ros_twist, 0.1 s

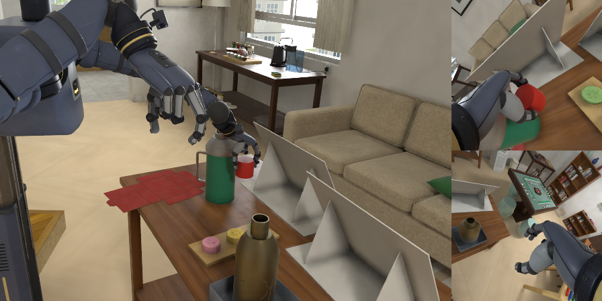R 351 -482 521, -1 0 -100, 79 -61 0, 65, tips 15 7 124, 24 86 126, 6 86 126, -10 40 66, -22 39 60. L 637 82 189, 0 0 -100, -95 -31 0, 55, tips 15 -12 124, 24 -81 126, 7 -82 125, -10 -41 57, -21 -40 52. Camera 297 -1121 749, 20 90 -38, 98 -20 5

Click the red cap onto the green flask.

right_twist: {linear: {x: 0.000, y: 0.000, z: 0.000}, angular: {x: 0.00, y: 0.00, z: 0.00}}
right_gripper: {position: 0.064}
right_thumb: {thumb_x: 0.000, thumb_y: 0.000, thumb_z: 0.000}
right_index: {index_x: 0.000, index_y: 0.000, index_z: 0.000}
right_middle: {middle_x: 0.000, middle_y: 0.000, middle_z: 0.000}
right_ring: {ring_x: 0.000, ring_y: 0.000, ring_z: 0.000}
right_little: {little_x: 0.000, little_y: 0.000, little_z: 0.000}
left_twist: {linear: {x: -0.019, y: 0.041, z: 0.244}, angular: {x: -0.04, y: -0.01, z: -0.14}}
left_gripper: {position: 0.040}
left_thumb: {thumb_x: 0.000, thumb_y: 0.000, thumb_z: 0.000}
left_index: {index_x: 0.000, index_y: 0.000, index_z: 0.000}
left_middle: {middle_x: 0.000, middle_y: 0.000, middle_z: 0.000}
left_ring: {ring_x: 0.000, ring_y: 0.000, ring_z: 0.000}
left_little: {little_x: 0.000, little_y: 0.000, little_z: 0.000}
